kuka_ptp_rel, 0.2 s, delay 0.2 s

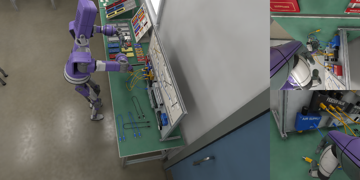R joints 90 3 -120 90 -132 88 -23, 444 12 65, 17 12 -98, 63 -78 1, 10, tips 18 29 106, 18 65 107, 6 44 74, -10 41 66. L joints 26 53 -22 82 139 -70 119, 458 218 233, 51 -76 39, 32 59 74, 7, tips 18 -32 106, 18 -63 108, 6 -43 74, -10 -40 66. Torso joints 525. Base. Camera 152 -1111 1576, 17 50 -85, 98 -19 8

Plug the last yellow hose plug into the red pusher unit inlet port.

R: PTP_REL {A1 -0.27, A2 0.14, A3 -0.26, A4 -0.68, A5 -0.26, A6 -0.69, A7 -0.24}
R: GRIP(9.8)
L: GRIP(6.7)
